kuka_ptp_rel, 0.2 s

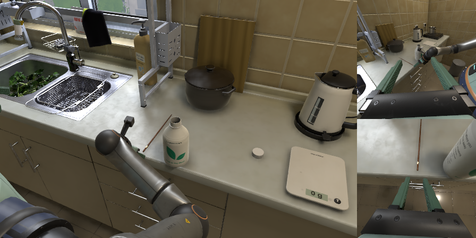R joints 48 10 -67 98 -164 87 72, 507 18 31, 60 10 -79, 0 -99 -13, 36. L joints -3 37 58 143 -67 86 -10, 304 249 320, 62 -75 -24, -76 -65 5, 80. Torso joints 330. Camera -5 -370 666, 72 32 -61, 40 -92 -1

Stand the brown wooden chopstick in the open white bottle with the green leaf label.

R: PTP_REL {A1 4.11, A2 -0.68, A3 -2.24, A4 -3.61, A5 3.09, A6 -0.80, A7 0.52}
L: PTP_REL {A1 -0.16, A2 -0.30, A3 0.01, A4 0.06, A5 -0.09, A6 0.09, A7 -0.25}
SET_torso({t1 1.3})
